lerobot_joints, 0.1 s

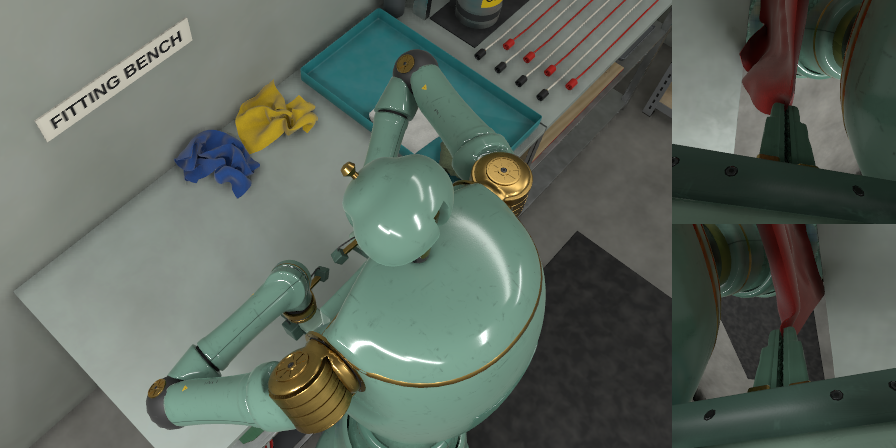R joints 94 29 -125 138 97 -70 40, 216 -115 940, -30 4 -95, 95 -3 -30, 2. L joints 52 32 -83 135 111 -122 50, 221 90 940, -30 -3 -95, -95 3 30, 3. Torso joints 403. Base. Camera -143 450 2330, 33 -37 -87, -74 -67 1
{"right_j1.pos": 94.1, "right_j2.pos": 28.6, "right_j3.pos": -125.2, "right_j4.pos": 138.4, "right_j5.pos": 96.7, "right_j6.pos": -69.8, "right_j7.pos": 39.9, "right_grip.pos": 2, "left_j1.pos": 52.3, "left_j2.pos": 31.9, "left_j3.pos": -83.1, "left_j4.pos": 135.0, "left_j5.pos": 110.7, "left_j6.pos": -121.8, "left_j7.pos": 50.1, "left_grip.pos": 2, "t1.pos": 402.9, "forward.pos": 0.0, "left.pos": 0.0, "turn_left.pos": 0.0}

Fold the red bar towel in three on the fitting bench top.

{"right_j1.pos": 92.2, "right_j2.pos": 28.4, "right_j3.pos": -126.1, "right_j4.pos": 136.0, "right_j5.pos": 92.7, "right_j6.pos": -70.3, "right_j7.pos": 39.9, "right_grip.pos": 4, "left_j1.pos": 49.8, "left_j2.pos": 32.2, "left_j3.pos": -82.2, "left_j4.pos": 132.5, "left_j5.pos": 105.8, "left_j6.pos": -121.5, "left_j7.pos": 46.3, "left_grip.pos": 4, "t1.pos": 402.9, "forward.pos": 0.0, "left.pos": -0.2, "turn_left.pos": 0.0}
